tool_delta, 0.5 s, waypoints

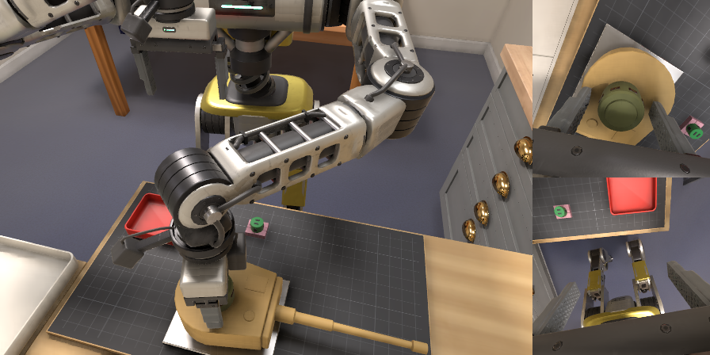R -131 317 513, 0 100 0, -99 0 11, 110. L -70 461 232, 0 100 0, -5 0 100, 74. Base. Camera 555, 0 72 70, 100 0 0

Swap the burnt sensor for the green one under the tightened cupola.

R500500500 L500499500500500500485 B499500500
